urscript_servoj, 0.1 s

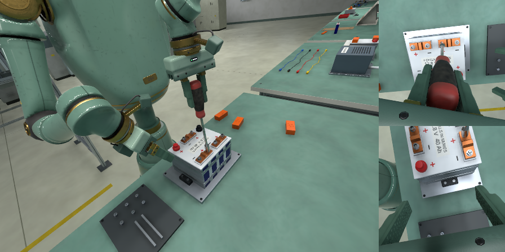R joints 5 19 -8 113 96 -127 -19, 346 -170 200, 1 50 -86, 100 -1 0, 94. L joints 107 -2 -123 92 -95 67 -131, 399 -38 303, 7 0 -100, -33 -94 -3, 29. Torso joints 526. Base. Camera 680 -335 504, -61 55 -57, 73 66 -15
servoj([0.0848, 0.3272, -0.1373, 1.9754, 1.6694, -2.2225, -0.3394]) # right
rq_move(37) # right
servoj([1.8741, -0.0411, -2.1419, 1.6011, -1.6638, 1.1747, -2.2872]) # left
rq_move(187) # left
set_torso([0.526])
set_base([0.000, 0.000, 0.0000])

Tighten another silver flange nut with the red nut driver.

servoj([0.0856, 0.3274, -0.1374, 1.9745, 1.6702, -2.2229, -0.3389]) # right
servoj([1.8784, -0.0394, -2.1474, 1.6082, -1.6636, 1.1627, -2.4662]) # left
rq_move(209) # left
